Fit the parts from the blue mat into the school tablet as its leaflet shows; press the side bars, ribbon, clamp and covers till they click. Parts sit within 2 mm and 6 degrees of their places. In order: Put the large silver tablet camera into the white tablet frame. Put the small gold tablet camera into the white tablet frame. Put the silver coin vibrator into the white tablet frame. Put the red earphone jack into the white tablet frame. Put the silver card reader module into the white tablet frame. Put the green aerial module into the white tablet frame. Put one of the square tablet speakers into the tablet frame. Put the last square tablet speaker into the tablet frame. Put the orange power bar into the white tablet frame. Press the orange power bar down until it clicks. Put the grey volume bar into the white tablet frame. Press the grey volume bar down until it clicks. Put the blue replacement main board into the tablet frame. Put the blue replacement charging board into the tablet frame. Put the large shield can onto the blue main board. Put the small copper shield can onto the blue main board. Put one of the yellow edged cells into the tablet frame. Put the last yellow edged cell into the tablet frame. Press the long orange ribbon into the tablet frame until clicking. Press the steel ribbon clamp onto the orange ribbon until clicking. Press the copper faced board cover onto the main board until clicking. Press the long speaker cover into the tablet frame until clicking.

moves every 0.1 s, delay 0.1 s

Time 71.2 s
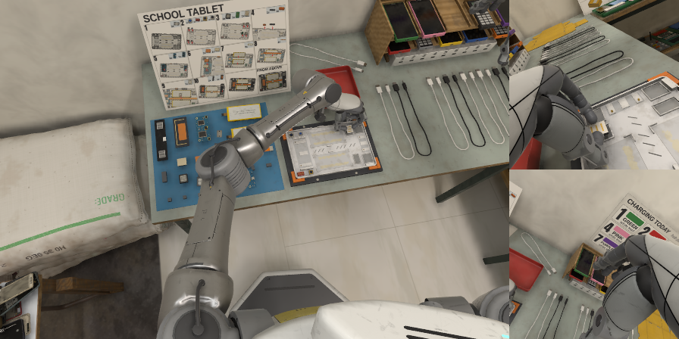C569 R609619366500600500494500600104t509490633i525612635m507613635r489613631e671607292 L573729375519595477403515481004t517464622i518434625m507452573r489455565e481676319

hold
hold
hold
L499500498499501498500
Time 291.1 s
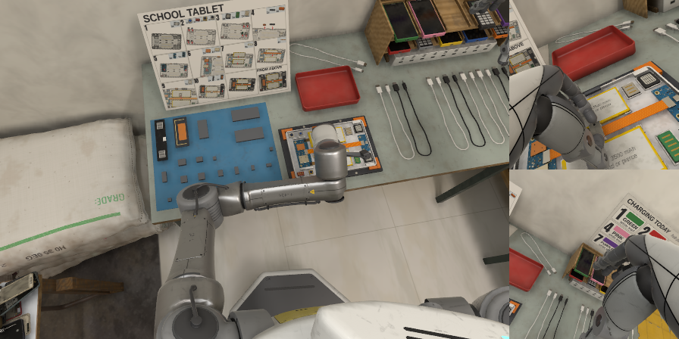C569 R609619366500600500494500600104t509490633i525612635m507613635r489613631e671607292 L557729359526596507517503402007t517467622i518433624m507453573r489455565e465698303

L499501499
L499501499
L499501499
hold
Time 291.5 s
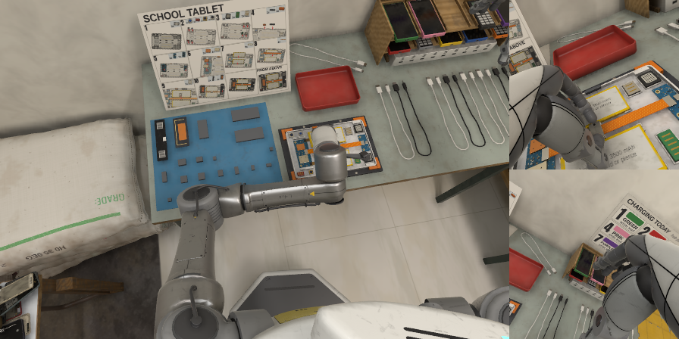C569 R609619366500600500494500600104t509490633i525612635m507613635r489613631e671607292 L557730359526596508518504402007t517467622i518433624m507453573r489455565e465699302

L499500499
hold
hold
hold
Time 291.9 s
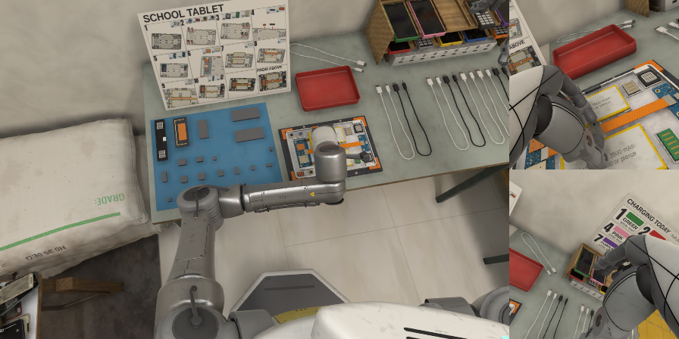C569 R609619366500600500494500600104t509490633i525612635m507613635r489613631e671607292 L557730359526596508518504402007t517467622i518433624m507453573r489455565e465699302

Lt500498499i500502499
Lt500499500i500500501
Lt500501500i500499500
hold
Lt500502500i500498500
Lt499504500i499496500m500500503r500501502
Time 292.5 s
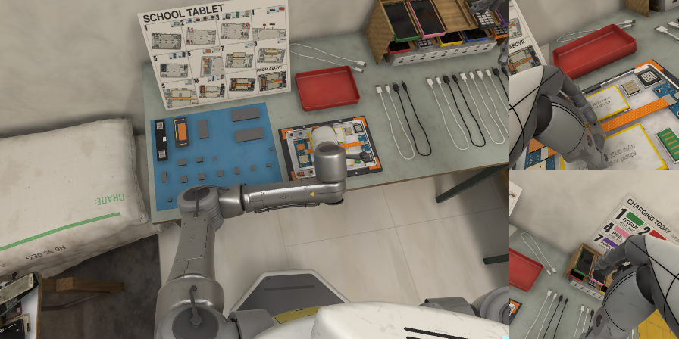C569 R609619366500600500494500600104t509490633i525612635m507613635r489613631e671607292 L557730359526596508518504402008t517467622i518432624m507453573r489455565e465699302

Li499496499m500500505r500501504
Lt500502500
hold
hold
L499498499
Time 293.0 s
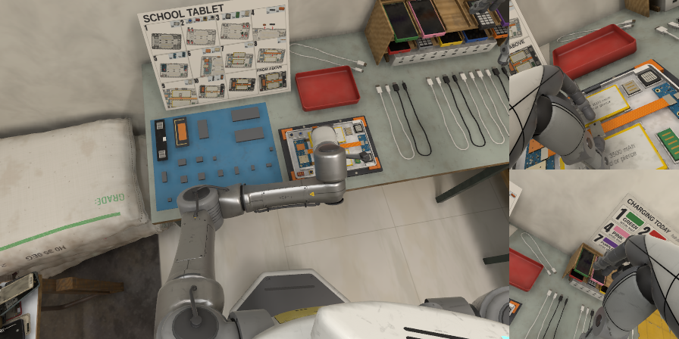C569 R609619366500600500494500600104t509490633i525612635m507613635r489613631e671607292 L557730359526596508518504402014t516470622i518428624m507453577r489456569e465699302

L499496499
L499496499t501496500i501503500m500500503r500501502
L499497499t501495500i501505500
Lt501495500
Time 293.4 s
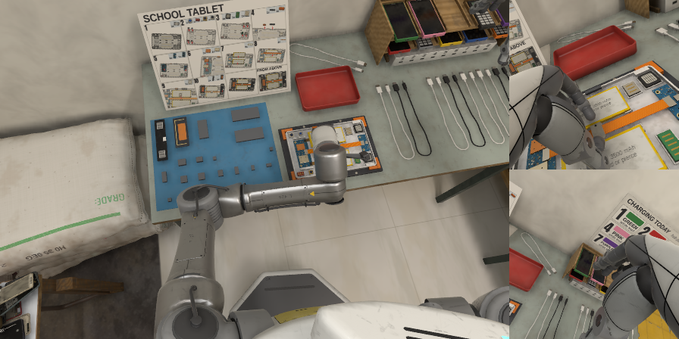C569 R609619366500600500494500600104t509490633i525612635m507613635r489613631e671607292 L557730359526596508518504402011t517469622i518429624m507453579r489456570e465699302

Lt501495500i500505500r500500501
Lt501495500i500505500
Lt501495500i500505500
Lt500499500i500501500
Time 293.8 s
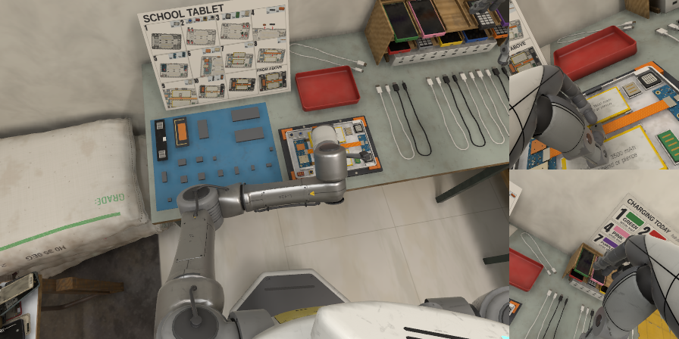C569 R609619366500600500494500600104t509490633i525612635m507613635r489613631e671607292 L557729359526596508518504402002t518462622i519436624m507453580r489457571e465698302

Lt501496498i501504498m500500498r500500498
Lt500499500i500501500m499500500r500499500
Lt500497499i500503499m499500499r500500499
Lt500497499i500503499m500500497r500500497
Lt500500501i500500501m500500501r500500501
Lt500500501i500501500m500500501r500500501
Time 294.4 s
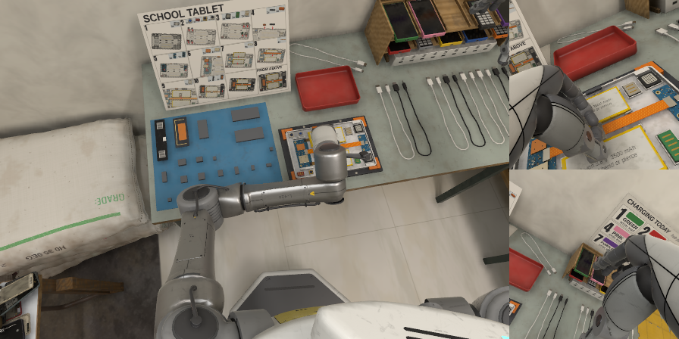C569 R609619366500600500494500600104t509490633i525612635m507613635r489613631e671607292 L557729359526596508518504402000t518458621i519440622m507453578r489456569e465698302

Lt500502501i500499501m500500502r500500502
Lm500500501r500500501
hold
L500500499
L500501499
L499502499
